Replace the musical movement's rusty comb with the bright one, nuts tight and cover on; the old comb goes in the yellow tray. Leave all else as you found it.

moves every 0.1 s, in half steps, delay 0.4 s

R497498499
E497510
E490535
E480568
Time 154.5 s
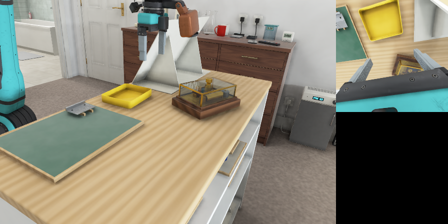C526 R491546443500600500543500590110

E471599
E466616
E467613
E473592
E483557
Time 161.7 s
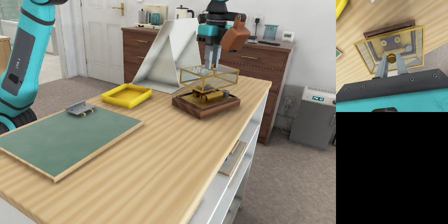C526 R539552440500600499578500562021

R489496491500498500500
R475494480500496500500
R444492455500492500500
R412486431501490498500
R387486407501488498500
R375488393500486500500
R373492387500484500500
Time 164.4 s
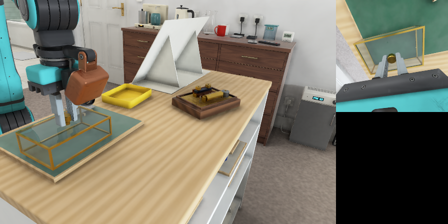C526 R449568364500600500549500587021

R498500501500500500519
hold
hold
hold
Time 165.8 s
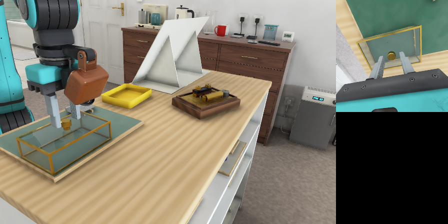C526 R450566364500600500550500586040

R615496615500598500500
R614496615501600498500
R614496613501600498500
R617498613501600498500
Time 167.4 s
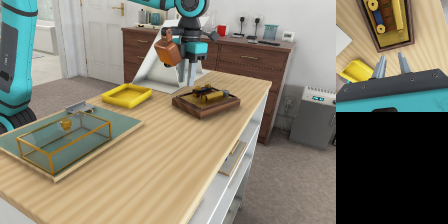C526 R520563431499600500555500416032

hold
hold
R498498499
hold
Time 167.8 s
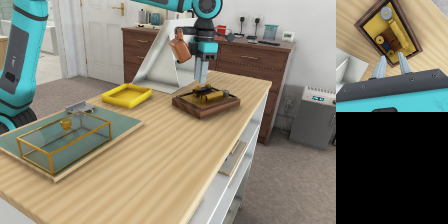C526 R531564441500600499528500404032

hold
R498500501
R496506501
R495514503
R493522502
R494526500
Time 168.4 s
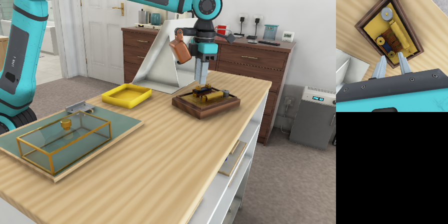C526 R531564441500600500528500404032

R496528499
R496520499
R498512499
hold
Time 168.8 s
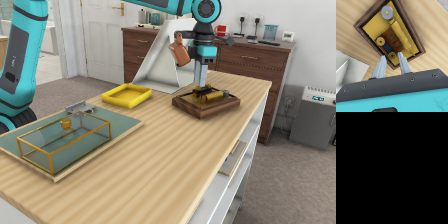C526 R530567441500600500528500404032

hold
hold
R498498499500500500480
hold
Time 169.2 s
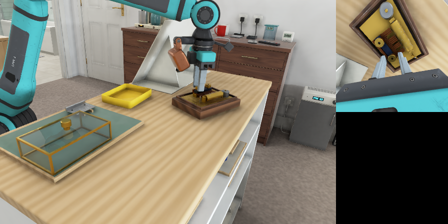C526 R530571441500600500528500404032

hold
hold
R498498501500496500500
R498498501500476500500
R498498501500450500500
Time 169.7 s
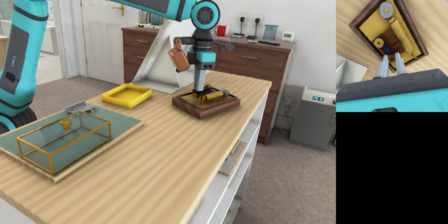C526 R530571441500600500528500404018

R498498499500412500500
R498498499500384500500
R497498501500364500500
R497498500500356500500
R497498500500354500500
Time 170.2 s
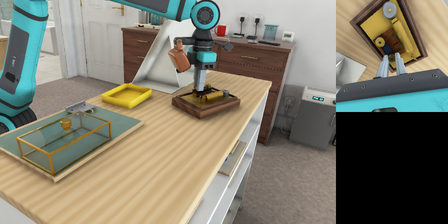C526 R530571441500600500538500407018

R497496499500354500500
R498496501500354500500
R498496500500354500500
R498496500500354500500
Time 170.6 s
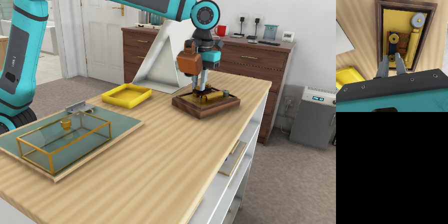C526 R530571441500600500589500454018

R496496500500354500500
R497496501500352500500
R497498500500352500500
R497498499500354500500
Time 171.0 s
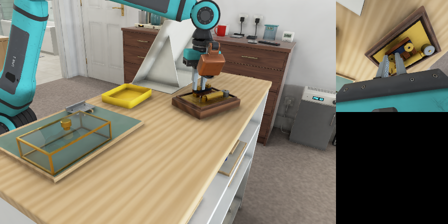C526 R530571441500600500594500535018

R496498500500354500500
R496498501500354500500
R496498500500354500500
R496498501500354500500
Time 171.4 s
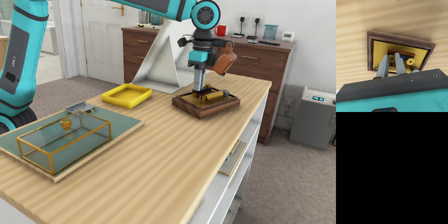C526 R530571441500600500537500593018

R496496500500354500500
R497496500500352500500
R497498500500352500500
R496498500500354500500
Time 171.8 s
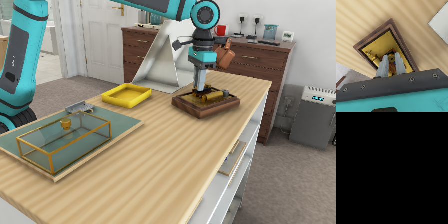C526 R530571441500600500456500590018

R496498499500354500500
R496498498500354500500
R496498499500358500500
R496498499500376500500
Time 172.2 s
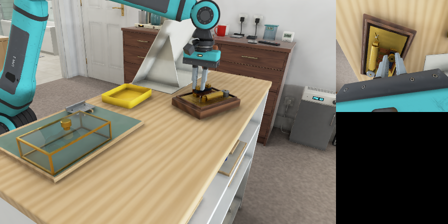C526 R530571441500600500404500528018

R496498500500402500500
R496498499500440500500
R497498500500470500500
hold
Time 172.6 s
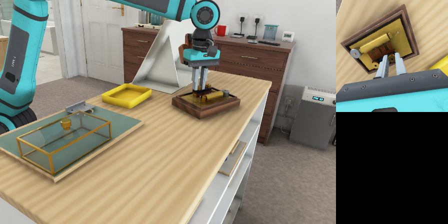C526 R530571441500600500415500448018

hold
hold
hold
R497498499498500501514
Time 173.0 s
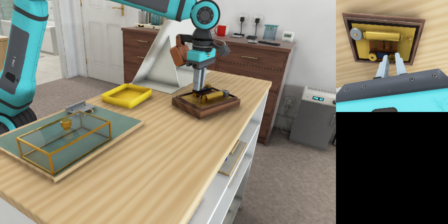C526 R530571441500600500445500417018

R497498499498500501509
hold
hold
R497496499500514500500
R497496499502542499500
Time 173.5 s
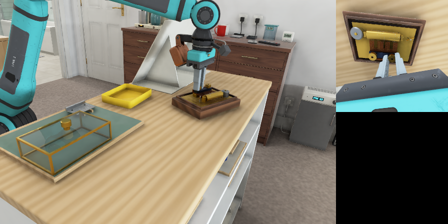C526 R530571441500600500446500416028

R497496499501576497500
R496496498499608498500
R496496498500630500500
R498498499500642500500
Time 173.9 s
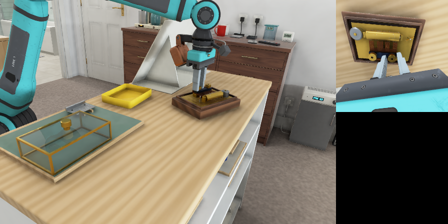C526 R530571441500600500443500418027

R498498499501646498500
R498498499501646498500
R496496500500646498500
R496496499500646500500
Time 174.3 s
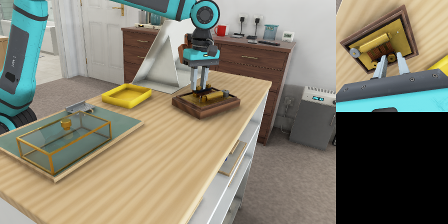C526 R530571441500600500406500465027

R497498499500646500500
R499498498500646500500
R499498499501646499500
R500498500501646498500
